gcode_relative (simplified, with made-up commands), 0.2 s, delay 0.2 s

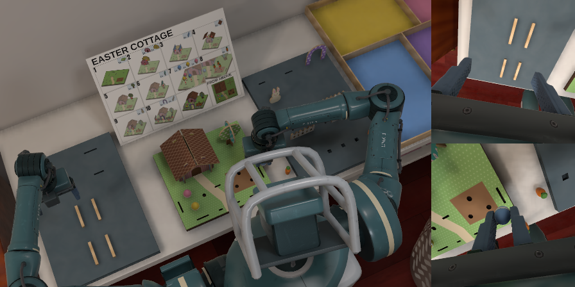R 384 -131 100, 0 -1 -100, -26 -97 1, 22. L 451 419 216, 0 0 -100, 1 -100 0, 90. Base. Camera -272 242 1614, 45 -16 -88, -41 -91 -4

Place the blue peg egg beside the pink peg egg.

T1 G91 G1 X1.8 Y45.5 Z-5.5 A0.0 B0.0 C0.0 S0.0
